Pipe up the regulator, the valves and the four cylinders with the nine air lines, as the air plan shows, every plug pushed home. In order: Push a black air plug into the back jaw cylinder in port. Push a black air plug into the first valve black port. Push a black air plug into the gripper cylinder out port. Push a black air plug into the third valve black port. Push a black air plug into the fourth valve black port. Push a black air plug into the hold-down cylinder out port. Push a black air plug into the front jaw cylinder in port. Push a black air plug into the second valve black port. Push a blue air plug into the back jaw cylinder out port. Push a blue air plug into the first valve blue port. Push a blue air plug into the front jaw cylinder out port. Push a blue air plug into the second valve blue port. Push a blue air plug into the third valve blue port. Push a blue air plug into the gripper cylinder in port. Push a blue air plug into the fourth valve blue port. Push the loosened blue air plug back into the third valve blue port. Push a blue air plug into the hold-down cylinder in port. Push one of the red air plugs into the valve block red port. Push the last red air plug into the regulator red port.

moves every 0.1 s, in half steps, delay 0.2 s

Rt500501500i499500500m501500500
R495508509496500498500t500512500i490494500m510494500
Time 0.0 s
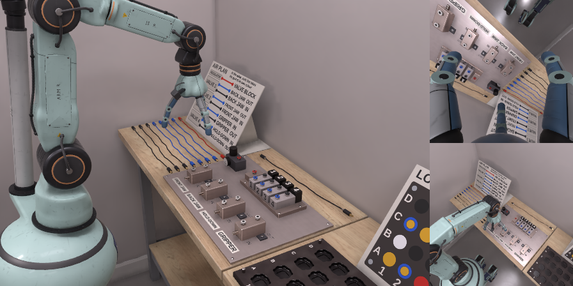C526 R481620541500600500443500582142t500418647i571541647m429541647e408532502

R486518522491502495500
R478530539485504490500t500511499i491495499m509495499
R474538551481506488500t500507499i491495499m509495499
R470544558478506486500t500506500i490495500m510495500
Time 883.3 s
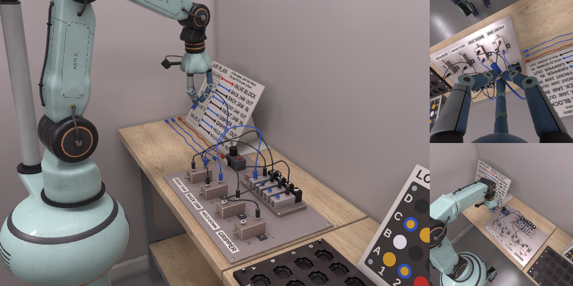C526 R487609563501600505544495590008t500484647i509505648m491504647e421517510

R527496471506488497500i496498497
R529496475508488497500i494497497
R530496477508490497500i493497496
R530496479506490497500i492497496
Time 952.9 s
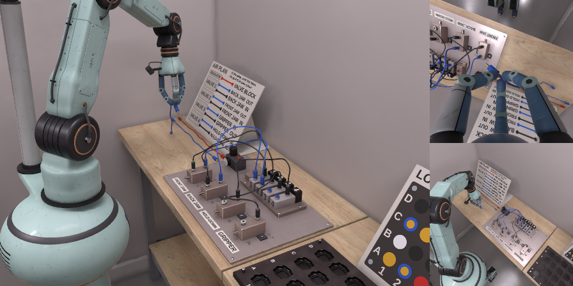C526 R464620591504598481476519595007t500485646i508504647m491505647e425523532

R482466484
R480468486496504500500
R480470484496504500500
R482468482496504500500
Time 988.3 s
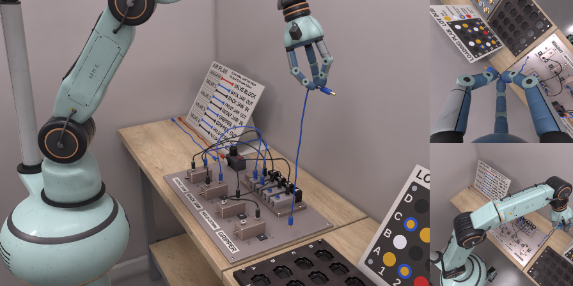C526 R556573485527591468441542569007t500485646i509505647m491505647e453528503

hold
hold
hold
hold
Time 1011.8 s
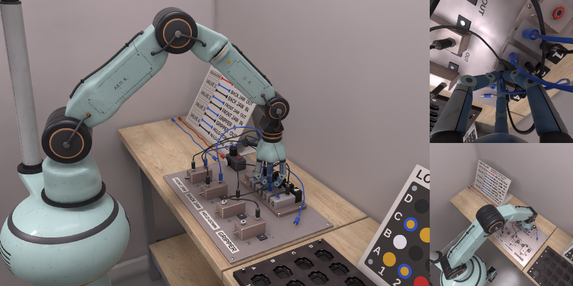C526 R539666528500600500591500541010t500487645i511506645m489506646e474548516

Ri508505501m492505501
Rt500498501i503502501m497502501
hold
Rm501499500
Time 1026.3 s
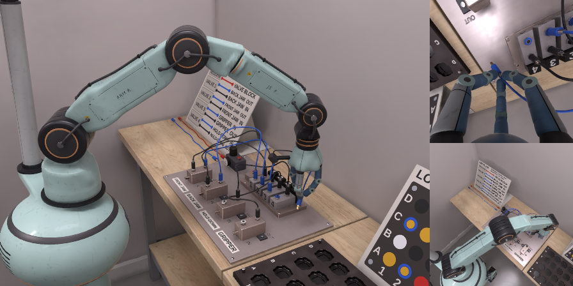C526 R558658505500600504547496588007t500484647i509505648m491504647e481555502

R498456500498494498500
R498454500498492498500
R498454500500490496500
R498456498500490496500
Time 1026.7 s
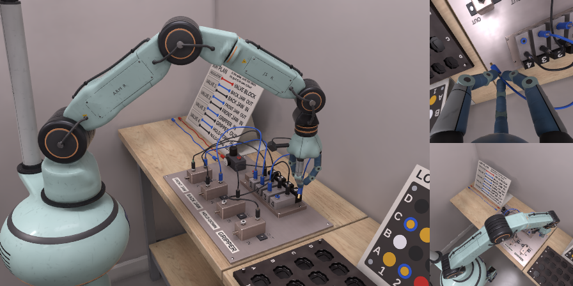C526 R558648505502600503543497590007t500484647i509505648m491504647e477550503

R498454498498490496500
R498454498498490498500
R498454498498490498500
R498454498498490498500
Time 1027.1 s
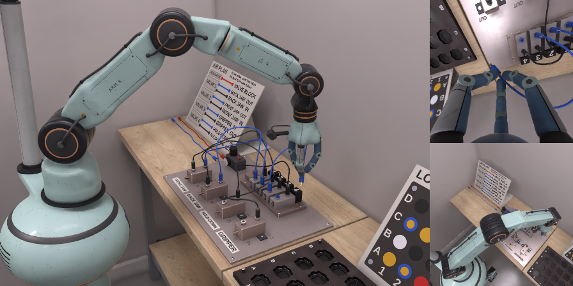C526 R557638505504600502536497593007t500484647i509505648m491504647e473545503

R498456498498490496500
R498458498498492496500
R496456498498490498500
R496456500496490500500
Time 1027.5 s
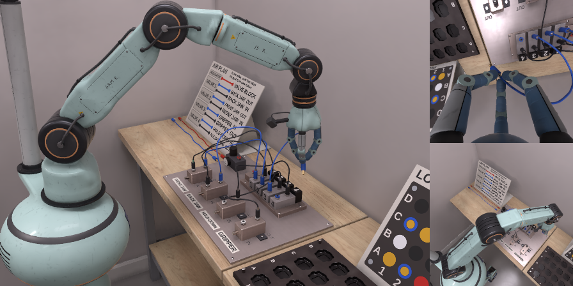C526 R557629504507600501529497596007t500484647i509505648m491504647e469541503

R496456500494490499500
R494456501496490498500
R492456501496490500500
R492458501494492501500
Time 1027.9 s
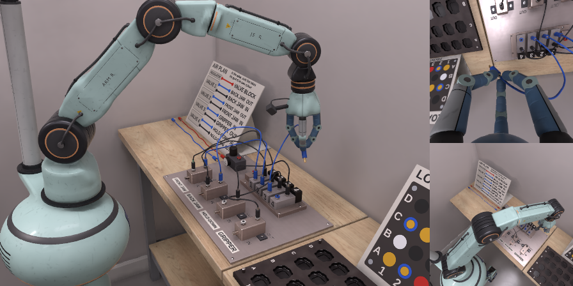C526 R556619504508600498522500598007t500484647i509505648m491504647e466538503

R490458501494492499500
R490458503496490498500
R486458502496488500500
R486460502494490501500
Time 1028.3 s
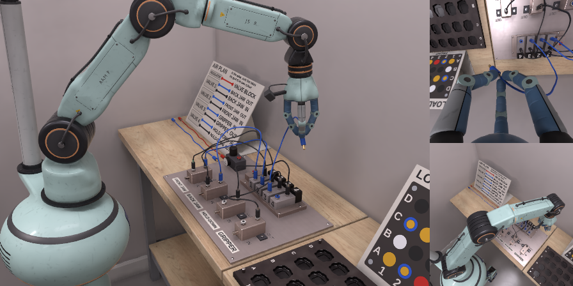C526 R554610504509599495515504599007t500484647i509505648m491504647e462535504

R484460502496492500500
R480460500498492500500
R475460497498492502500
R471464493498494502500
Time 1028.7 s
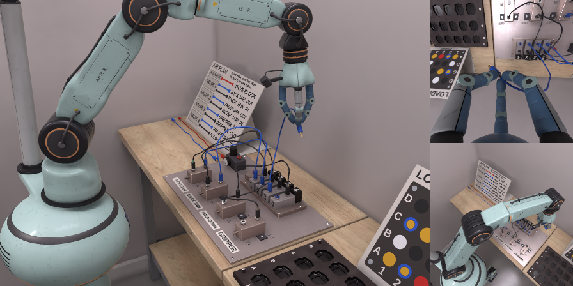C526 R550601505509599493508506599007t500484647i509505648m491504647e458532504

R471468493498494502500
R469472493500494504500
R467478490500494504500
R464486486500496504500
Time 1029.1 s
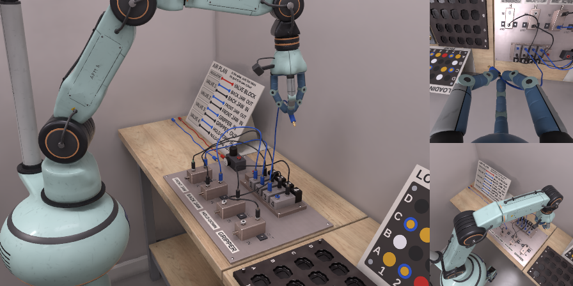C526 R544594503508599493503507600007t500484647i509505648m491504647e452528504

R462494482507500505500
R462502480513504505500
R463510478515506506500
R463516478513506507500
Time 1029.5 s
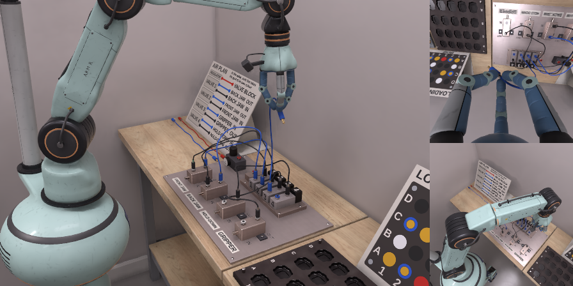C526 R536592500505600497502503600007t500484647i509505648m491504647e446524502

R467520478513506505500
R471520479511506505500
R478518484508504503500
R485514490506502501500
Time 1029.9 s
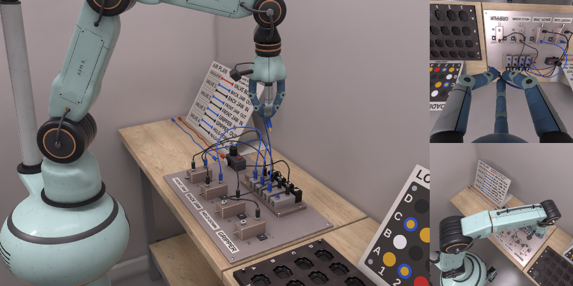C526 R528596495501600506507494600007t500484647i509505648m491504647e442522499

R491508495502502502500
hold
hold
hold
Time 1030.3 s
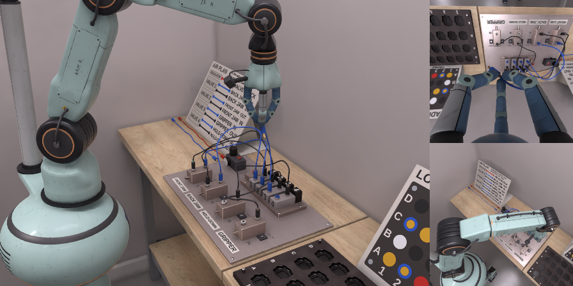C526 R526598494501600509509491599007t500484647i509505648m491504647e441522498

hold
hold
hold
R498508496504500500500
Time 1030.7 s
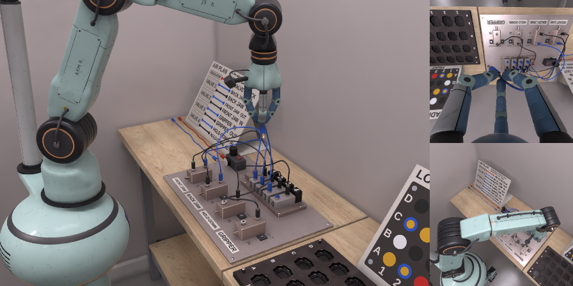C526 R526598494500600509509491599007t500484647i509505648m491504647e441522499

R493518491508502499500
R488528485510506499500
R486534483512506499500
R486538483514506496500
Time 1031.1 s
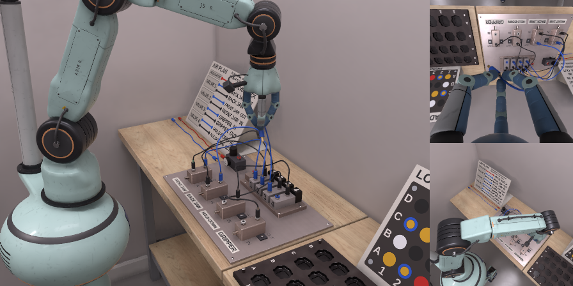C526 R525602492501599513510487599007t500484647i509505648m491504647e440522497

R486538483516508496500
R487538487516508498500
R487540489514506498500
R489542489514506496500
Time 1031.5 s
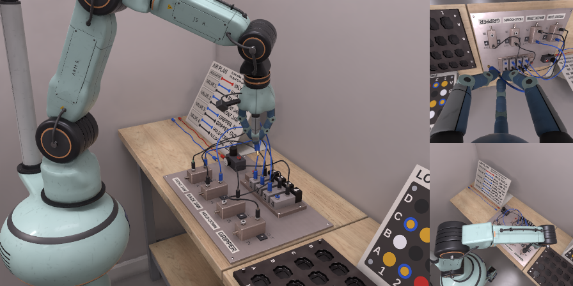C526 R522611489504597526516474595007t500484647i509505648m491504647e440521495

R489542491514508498500
R489540491514508498500
R491540493516506496500
R491540493516506496500
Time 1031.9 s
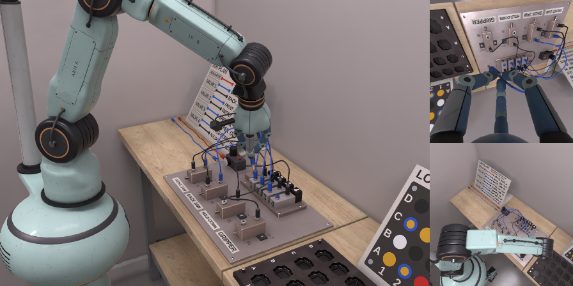C526 R520619488507594534520465592007t500484647i509505648m491504647e441522492

R491542493516508496500
R491542495517508494500
R491542495517506494500
R489542495517506494500
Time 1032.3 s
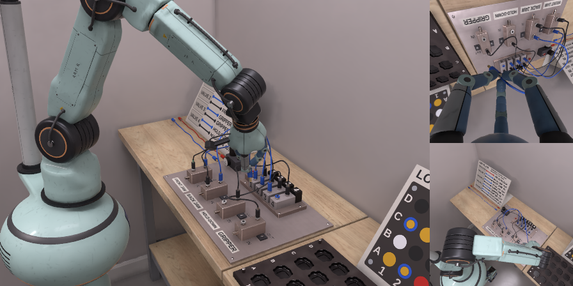C526 R518628487512589545523454586007t500484647i509505648m491504647e444524488

R492544497515506494500
R492544499515506494500
R492542501516508496500
R492542503516508496500
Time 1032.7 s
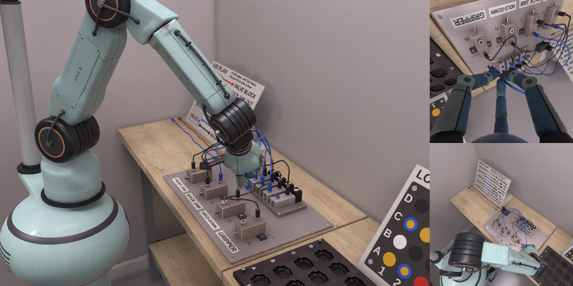C526 R516637486518582555524442578007t500484647i509505648m491504647e449527483

R490542503515506494500
R494534501514504496500
R496522500510504497500
R498510500t500501499
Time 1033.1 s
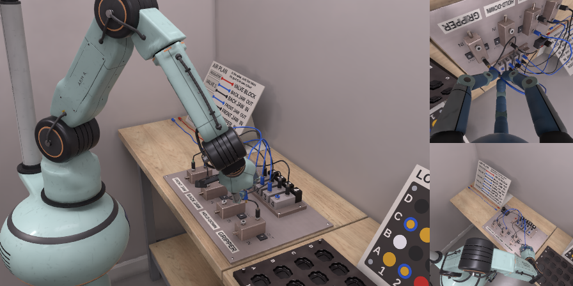C526 R515646487523574563526433570007t500484647i509505648m491504647e454532477

R498504500
hold
hold
hold
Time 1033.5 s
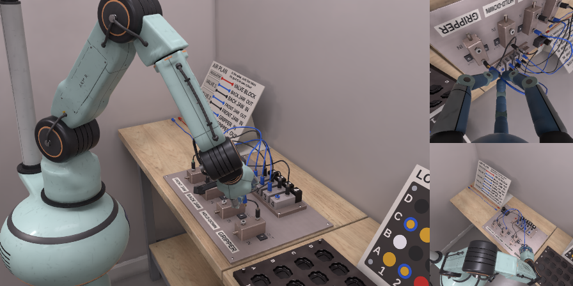C526 R515647487524573564526432568007t500485646i509505648m491504647e455532476

Rt500500501
Rt500499501
hold
hold
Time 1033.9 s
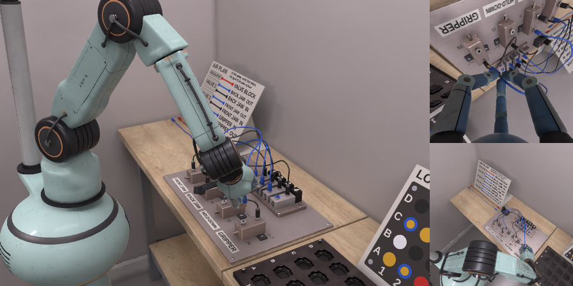C526 R515647487524573564526432568007t500485647i509505648m491504647e455532476

hold
hold
Rt500500499
hold
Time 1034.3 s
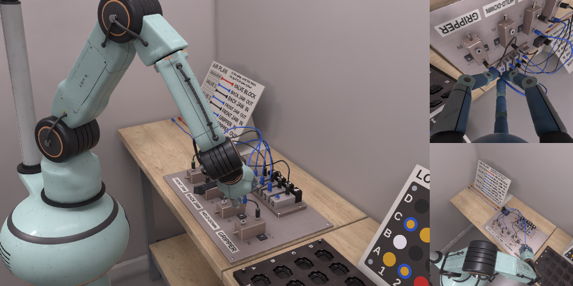C526 R515647487524573564526432568007t500484647i509505648m491504647e455532476

hold
hold
Rt500500501
hold
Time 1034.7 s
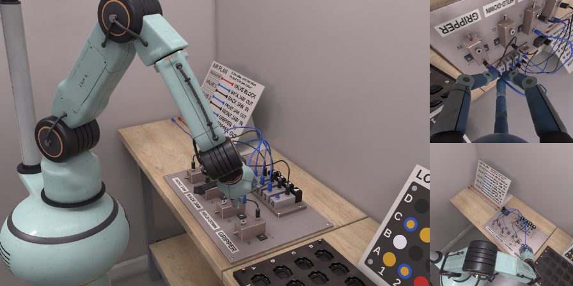C526 R515647487524573564526432568007t500484646i509505648m491504647e455532476

R500502500500500502500
R500508500502500504500
R502516500505500506500
R502520500505500508500
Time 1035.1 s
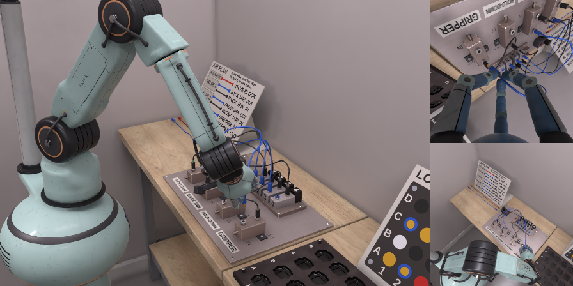C526 R515648487523573564527432568007t500484647i509505648m491504647e456533476

R502522500505500509500
R502522498505500509500
R502524498507500509500
R502524500507500509500
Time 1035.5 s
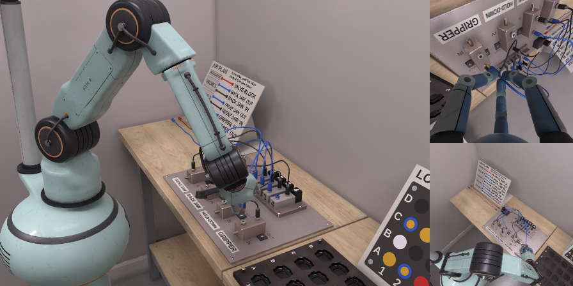C526 R515652487518572567531431565007t500484647i509505648m491504647e460537473

R502520500505500508500
R502516500503500506500
R502508500
R500504500500500502500
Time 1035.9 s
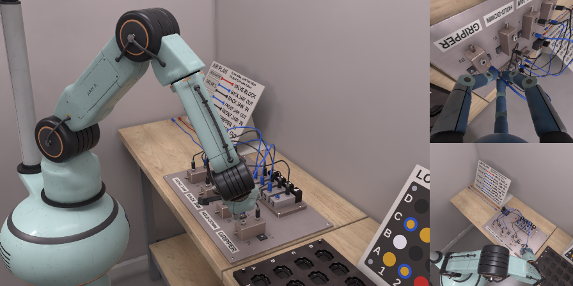C526 R515657487514570570536430562007t500484647i509505648m491504647e464542471

hold
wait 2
R500502500
R500504500
R500506500
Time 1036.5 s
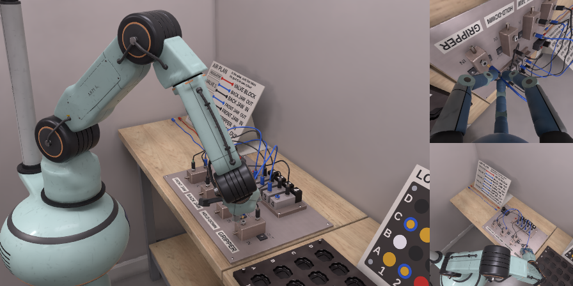C526 R515657487514570570536431562007t500484647i509505648m491504647e465542471

R500508500
R500508500
R500506500
hold
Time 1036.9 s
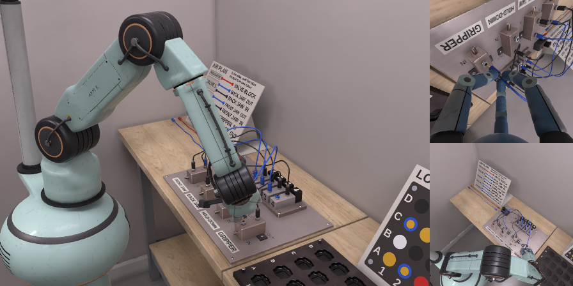C526 R515659487514570570536431562007t500484647i509505648m491504647e466543470

hold
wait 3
R502502500
R504504500
R504504500
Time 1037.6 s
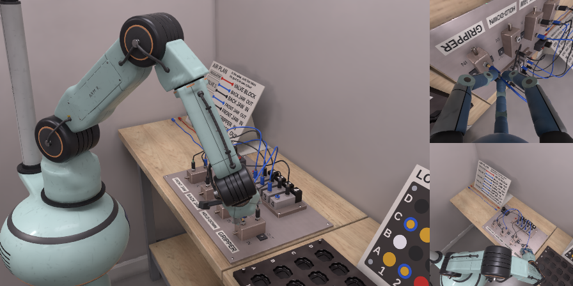C526 R515659487514570570536431562007t500484647i509505648m491504647e466544470

hold
hold
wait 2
R500504498
R498506498
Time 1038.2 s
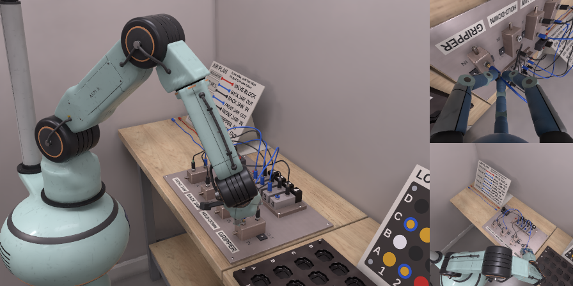C526 R516660487514570570536431562007t500484647i509505648m491504647e466544470

R500504500
hold
hold
Rt500500499
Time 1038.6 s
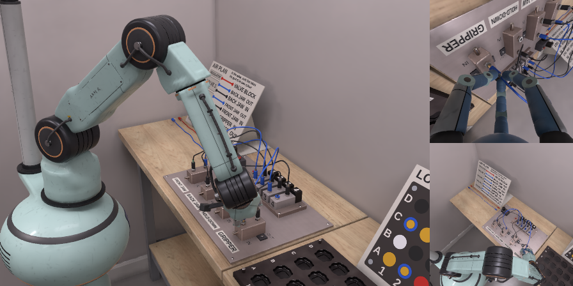C526 R516661487514570570536431562007t500484647i509505648m491505647e467545470

Rt500501499
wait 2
R498502500
R498504500t500500501
R500506500
R500508500
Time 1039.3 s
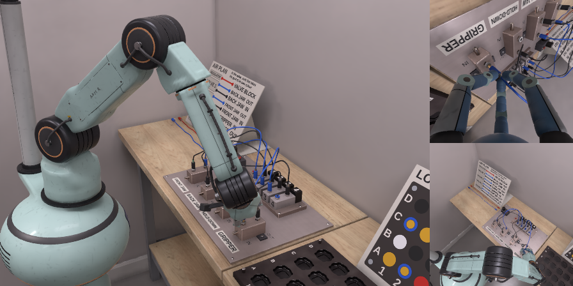C526 R516661487514570570536431562007t500485646i509505648m492505647e467545470

R498508502
R498508502t500499499i497497498m502498498
Ri496496497m503496498
R500506500i495495497m504495498
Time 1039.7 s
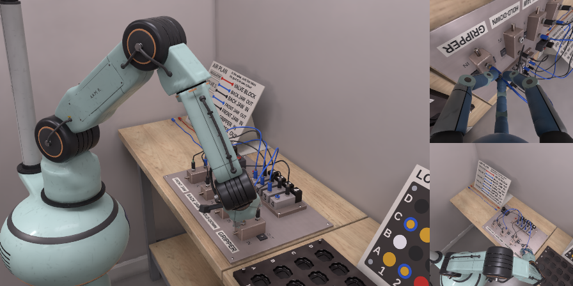C526 R515662487514570570536430562007t500485647i509506648m492505647e467545469

Ri494494496m505494498
Ri492494496m506494498
Ri491494495
Rt500501500i489494494m506496497
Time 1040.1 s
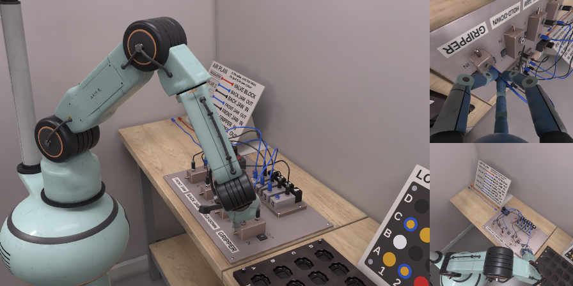C526 R515662487514570570536430562007t500484646i509504647m493504647e467545469

Rt500502501i487495494m506497497
hold
hold
hold
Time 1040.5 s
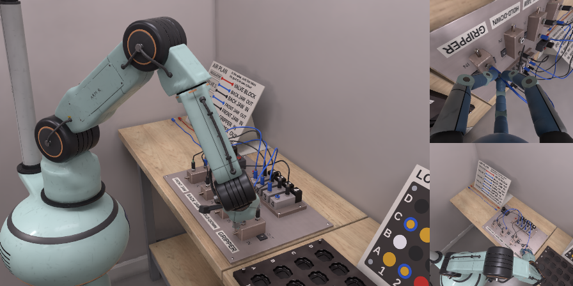C526 R515662487514570570536430562006t500484647i508504647m492503647e467545469

Rt500499499i507504499m493505499
Rt500494499i512508499m488509499
R500504502t500493499i514508498m486509498
Ri510505500m492505500
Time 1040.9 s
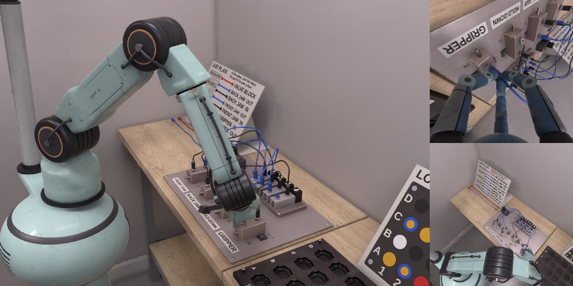C526 R515663487514570570536431562018t500482646i514508646m486508646e468546469

Rt500499500i502501500m498501500
Ri499499501
R500500500496502500500m502499501
R500500500490504503500
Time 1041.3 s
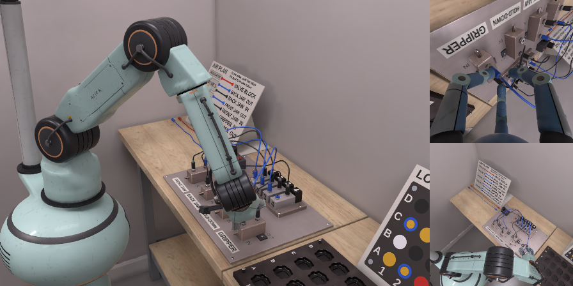C526 R515663487514570570536431562028t500479646i520511646m481511646e468546469

R500500502485508506500i499500500
R500500504479510508500i499500500
R501500506477510509500
R499500506477510509500
